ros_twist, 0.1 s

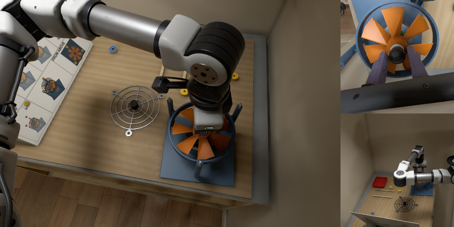R 468 -296 161, 0 0 -100, 100 3 0, 35. Base. Camera 274 -255 605, 44 7 -90, 2 -100 -6

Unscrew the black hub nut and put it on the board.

twist: {linear: {x: 0.000, y: 0.000, z: 0.000}, angular: {x: 0.00, y: 0.00, z: 0.00}}
gripper: {position: 0.000}
cmd_vel: {linear: {x: 0.000, y: 0.000}, angular: {z: 0.00}}
